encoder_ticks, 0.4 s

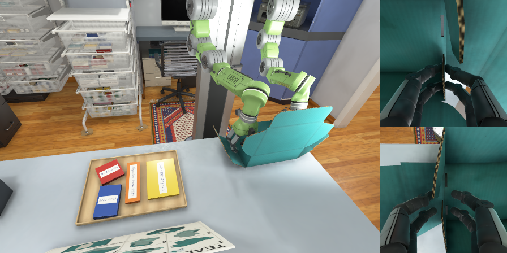R joints -12 0 71 27 42 -121 -40, 548 -102 922, 0 0 -100, -6 100 0, 28, tips 18 -22 146, 18 22 146, -18 21 147, -18 -22 146. L joints -9 -17 60 66 27 -102 -49, 570 136 931, 42 1 -91, -2 100 0, 0, tips 18 6 146, 18 -6 147, -18 -4 142, -18 8 144. Torso joints 765. Base. Camera 1049 -426 1500, -74 16 -65, 17 98 5
1916,2052,2855,2352,2521,669,1590,28,18,-22,146,18,22,146,-18,21,147,-18,-22,146,1943,1851,2728,2803,2357,893,1493,0,18,6,146,18,-6,147,-18,-4,142,-18,8,144,765,0,0,2048

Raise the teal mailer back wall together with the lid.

1917,2059,2850,2349,2521,670,1589,14,18,-15,146,18,14,146,-18,12,147,-18,-15,146,1946,1875,2710,2766,2368,887,1489,0,18,-17,131,18,29,122,-18,28,123,-18,-28,123,764,0,0,2048
